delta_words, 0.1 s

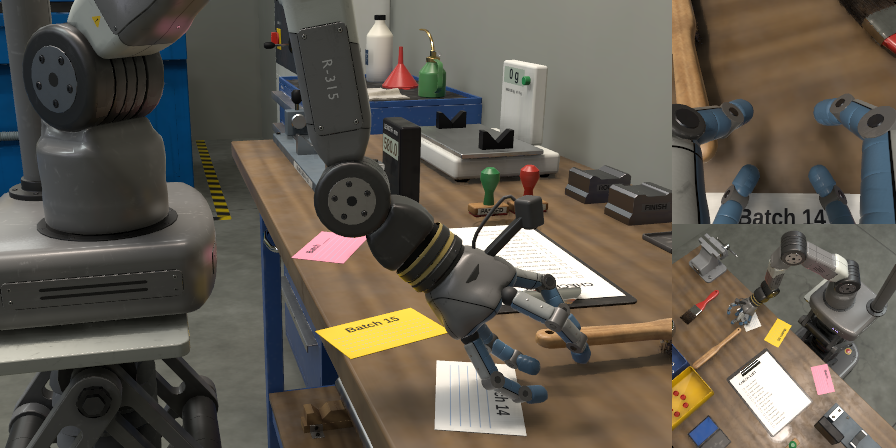R 190 314 619, 77 63 -10, -53 55 -64, 58, tips 0 -36 123, 35 0 123, 0 35 123, -35 0 123. Camera 357, 0 29 96, 100 1 0

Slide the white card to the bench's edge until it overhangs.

R right 1 down 5 away 1 open 1i501500500m500501500r500500500
